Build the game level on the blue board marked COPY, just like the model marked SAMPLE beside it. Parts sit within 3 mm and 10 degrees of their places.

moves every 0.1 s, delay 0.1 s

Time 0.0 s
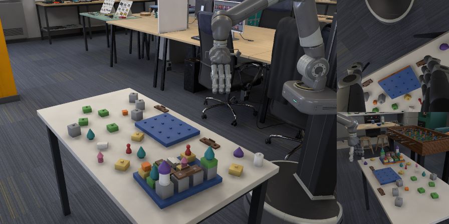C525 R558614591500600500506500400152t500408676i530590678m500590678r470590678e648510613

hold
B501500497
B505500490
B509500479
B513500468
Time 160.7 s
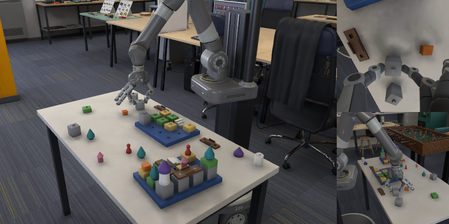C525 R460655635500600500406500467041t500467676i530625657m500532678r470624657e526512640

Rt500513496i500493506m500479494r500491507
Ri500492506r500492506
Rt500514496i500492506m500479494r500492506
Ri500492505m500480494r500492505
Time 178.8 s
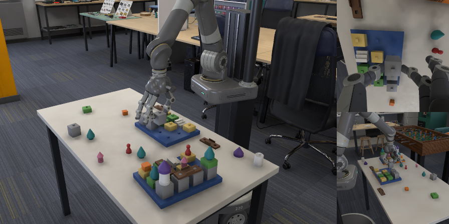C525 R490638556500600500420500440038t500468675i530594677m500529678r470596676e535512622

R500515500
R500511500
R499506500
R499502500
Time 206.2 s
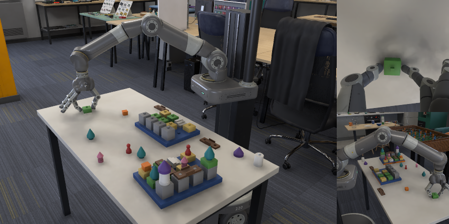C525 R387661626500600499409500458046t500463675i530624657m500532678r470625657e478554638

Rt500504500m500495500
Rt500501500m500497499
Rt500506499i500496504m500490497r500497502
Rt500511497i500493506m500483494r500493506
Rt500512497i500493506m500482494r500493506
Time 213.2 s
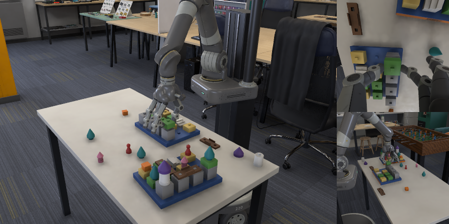C525 R499641544500600500420500440038t500467676i530595676m500528678r470595676e535515615

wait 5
R500500499
hold
R500501500
hold
R500501500
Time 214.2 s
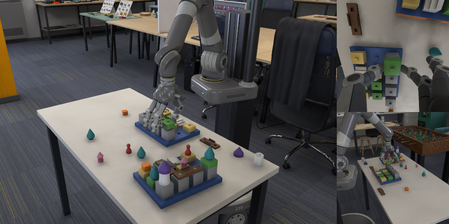C525 R499641543500600500420500440038t500467676i530595676m500528678r470595676e535515615

R500502500
R500503500
R500503500
R500503500
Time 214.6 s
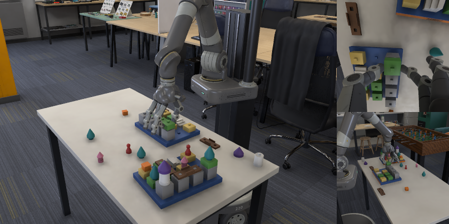C525 R499642543500600500420500440038t500467676i530595676m500528678r470595676e535515614

R500503501
R500503501
hold
R500500500
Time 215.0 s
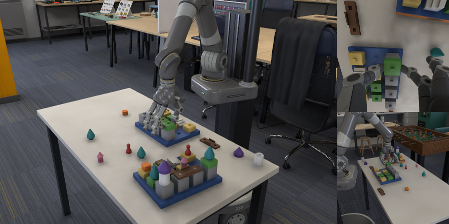C525 R499644543500600500420500440038t500467676i530595676m500528678r470595676e534515614

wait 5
Rt500506499m500490498
Rt500499500m500499500
Rt500499500m500501500
Rt500497500m500503500
Rt500497500m500503500
Rt500492500i500508496m500510500r500509496
Rt500494500i500516491r500517491
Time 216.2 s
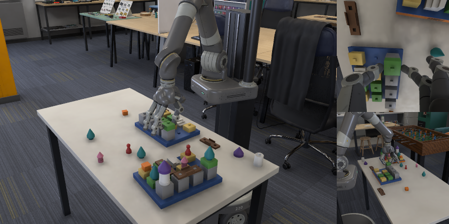C525 R499644543500600500420500440046t500463676i530595676m500532678r470595676e534515614

Rt500497500i500517490m500506500r500517490
Rt500499500i500516490r500516489
Ri500512492r500514490
Ri500510492r500510492
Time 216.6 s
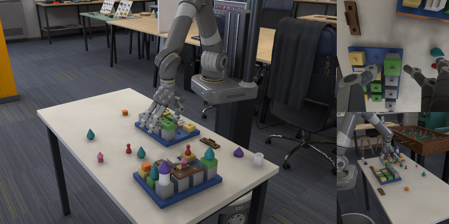C525 R499644543500600500420500440057t500459676i530616664m500539678r470616664e534515614

Ri500507494r500506495
hold
Rr500505496
Rr500504497
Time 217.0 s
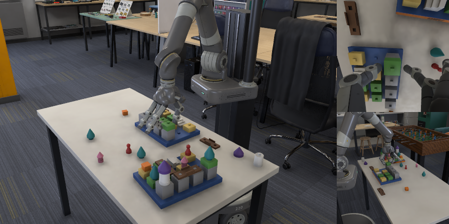C525 R499644543500600500420500440057t500459676i530624657m500539678r470622659e534515614

R500497500r500502498
R500492500
R500486500
R501482499
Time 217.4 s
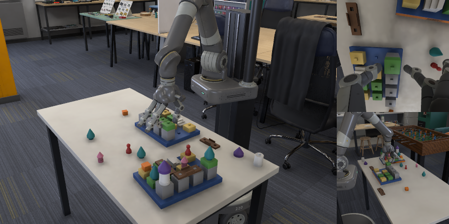C525 R499641543500600500420500440057t500459676i530624657m500539678r470623658e535515614

R506481499
R513480498
R523484498
R533490497
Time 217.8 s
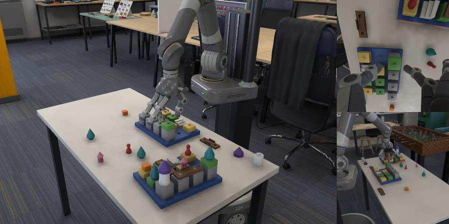C525 R503633542500600500420500440057t500459676i530624657m500539678r470623659e539513618

R541496497
R545498497500499500500
R547500497
R547500497500499499500
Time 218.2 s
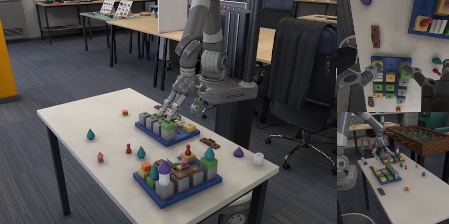C525 R521631541500600500421500439057t500459676i530624657m500539678r470623659e546510621

R546503497
R544507496500499499500
R536516496500498500500
R522527498
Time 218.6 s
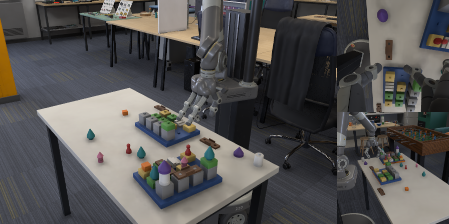C525 R541633539500600500422500438057t500459676i530624657m500539678r470623659e551509621

R511532499
R503530499
R500526500
R499523500
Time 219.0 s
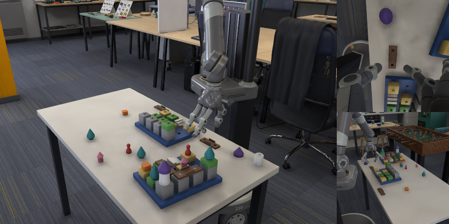C525 R545647539500600500422500437057t500459676i530624657m500539678r470623659e549512614

R500518500
R500513501
R500508501
hold
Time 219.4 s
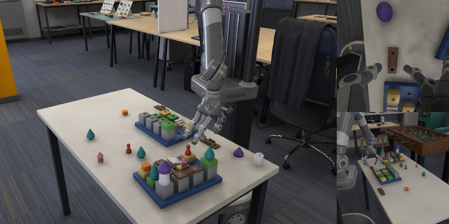C525 R545654539500600500422500437057t500459676i530624657m500539678r470623659e547515609

hold
hold
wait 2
R500501500
R500504500
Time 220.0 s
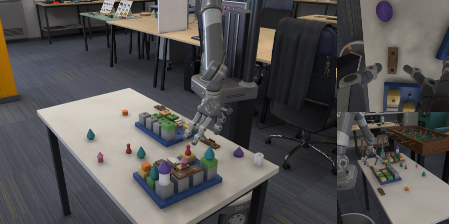C525 R545654539500600500422500437057t500459676i530624657m500539678r470623659e547515608

R500505500
R500505500
R500505500
R500505500
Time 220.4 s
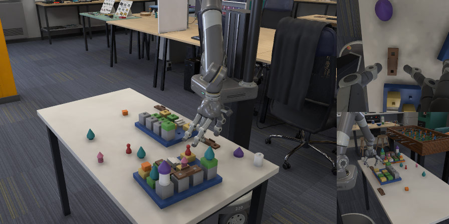C525 R545657539500600500422500437057t500459676i530624657m500539678r470623659e546515607

R500505500
R500506500
R500506500
R500505500
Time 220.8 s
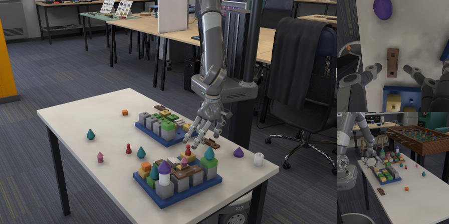C525 R545659539500600500422500437057t500459676i530624657m500539678r470623659e546516605

R500505501
R500504501
R500503500
hold
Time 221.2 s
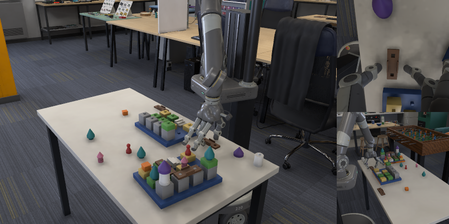C525 R545661539500600500422500437057t500459676i530624657m500539678r470623659e546517604

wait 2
Rt500505500m500495500r500502498
hold
Rt500505500m500494500
Rt500505500m500494500
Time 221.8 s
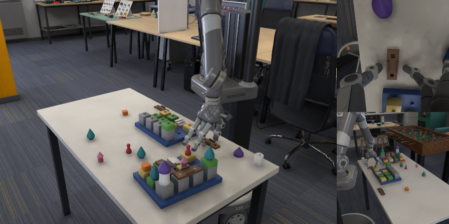C525 R545661539500600500422500437051t500461676i530624657m500536678r470622659e546517603

Rt500505500m500494500
Rt500505500m500494500
Rt500505500m500494500
Rt500505500m500494500
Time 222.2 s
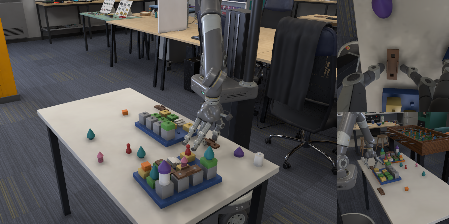C525 R545661539500600500422500437039t500467676i530624657m500529678r470622660e546517603

Rt500505500m500494500
Rt500505500m500494500
Rt500501500m500497499
Rt500505499i500497503m500491497r500501499
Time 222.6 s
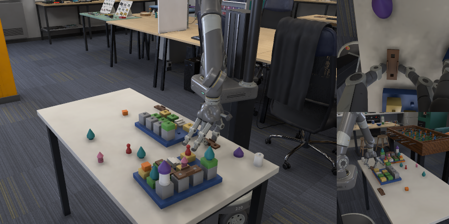C525 R545661539500600500422500437029t500471676i530624657m500524679r470622660e545517603

Rt500509497i500493506m500485494r500497503
Rt500511496i500493506m500482493r500493506
Rt500511496i500492506r500491507
Rt500512497i500492506m500482494r500492506
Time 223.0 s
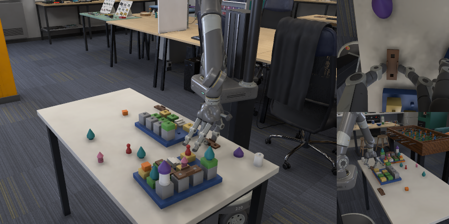C525 R545661539500600500422500437026t500472676i530618663m500522678r470617664e546517603

Rt500512497i500492506r500494504
Ri500492505r500495503
Ri500492505r500495503
R500498500i500492505r500494504
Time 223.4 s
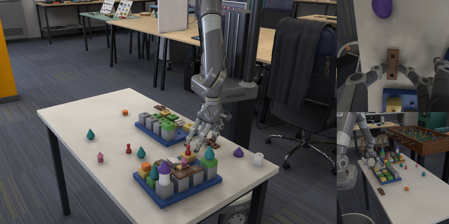C525 R545661539500600500422500437026t500473676i530608670m500522678r470608670e545517603

R500494500i500492504r500494504
R501489500
R501484500r500499500
R500480500i500496502
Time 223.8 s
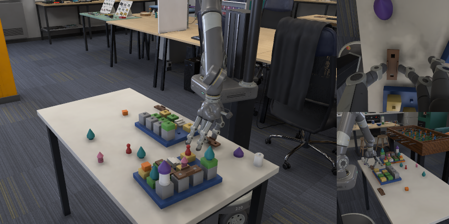C525 R545658539500600500422500437026t500473676i530599674m500522678r470602674e546516605

R499477500i500496502r500500499
R499474500r500497501
R500470501r500495502
R498467502r500494503
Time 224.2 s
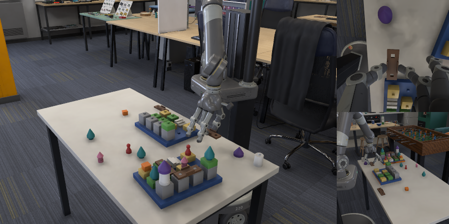C525 R545647539500600499422500437026t500473676i530595676m500522678r470601674e548513612

R491465503
R481470506
R470482511501501499500
R462492514
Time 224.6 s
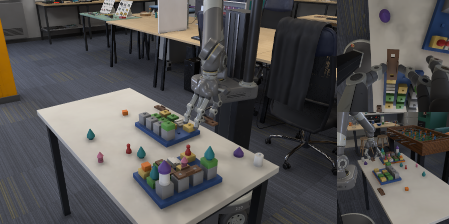C525 R539633541500600499422500437026t500473676i530595676m500522678r470596676e551509621

R458497515
R457499516
R458499516500501501500
R458500515
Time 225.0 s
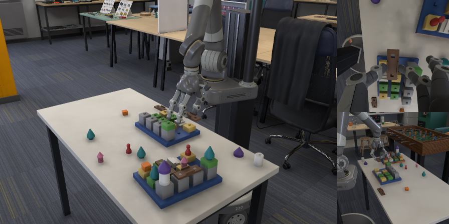C525 R521632548501600500421501438026t500473676i530595676m500522678r470595676e548508625

R460500514
R460500514501501500500
R462500514
R465501514500501501500
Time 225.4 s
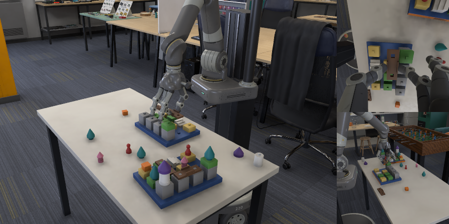C525 R503632554501600500421501439026t500473676i530595676m500522678r470595676e544509626

R469502513
R472503511
R477508509
R483512507
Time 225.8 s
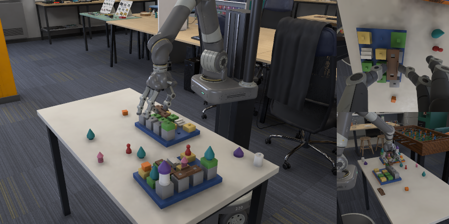C525 R490633560501600500420500440026t500473676i530595676m500522678r470595676e540510626

R488513505
R493513503
R498511501
R500507501
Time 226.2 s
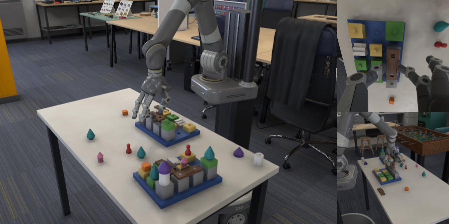C525 R485639562501600500420501440026t500473676i530595676m500522678r470595676e535512624

hold
hold
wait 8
R499501500
R499502499
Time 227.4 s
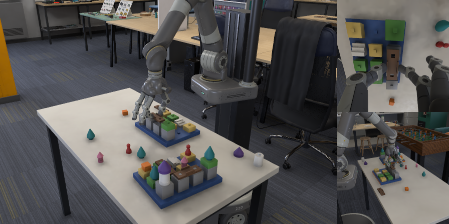C525 R485640562500600500420500440026t500473676i530595676m500522678r470595676e535512623

R499503499
R499503500
hold
R499500500
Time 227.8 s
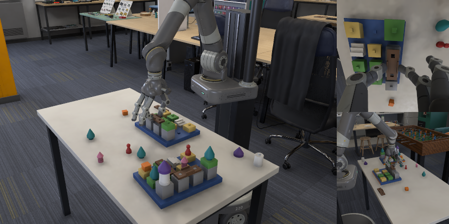C525 R485642561500600500420500440026t500473676i530595676m500522678r470595676e534512622

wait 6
R501500500
hold
R501501501
R500501501
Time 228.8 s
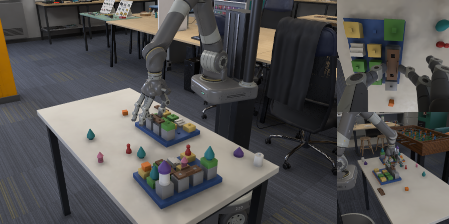C525 R485642561500600500420500440026t500473676i530595676m500522678r470595676e534513622

R500501500
R500502500
R500503500
R499503500
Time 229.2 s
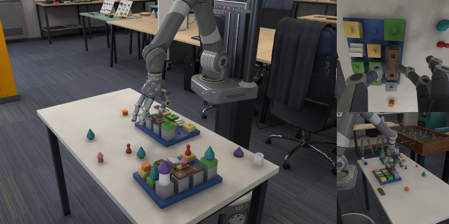C525 R485643562500600500420500440026t500473676i530595676m500522678r470595676e534513622

R499503500
R500503500
R500503500
R499502500
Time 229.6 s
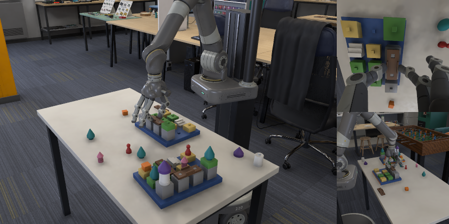C525 R484644561500600500420500440026t500473676i530595676m500522678r470595676e533513621

R500500500
R500500500
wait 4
Rt500510497m500485495r500499500
Rt500504499m500494498
Rt500499500m500501500r500501500
Rt500498500m500502500r500501500
Rt500497500m500503500
Rt500496500m500503500
Rt500490500i500512494m500511500r500512494
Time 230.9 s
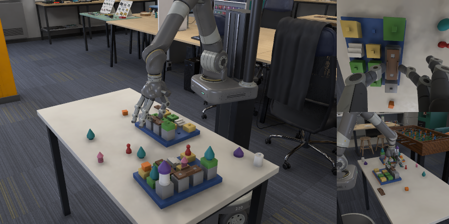C525 R484644561500600500420500440032t500470676i530595676m500525678r470596676e533513621

Rt500493500i500519490r500517490
Ri500518489r500520487
Ri500512491r500517488
Ri500507495r500512491
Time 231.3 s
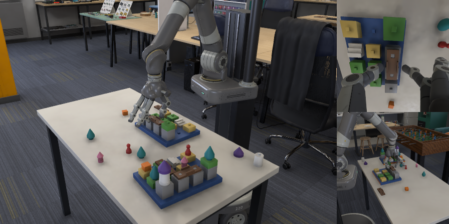C525 R484644561500600500420500440049t500463676i530613667m500535678r470614665e533513621

Rr500507494
hold
Ri500505496
Ri500505496r500504496
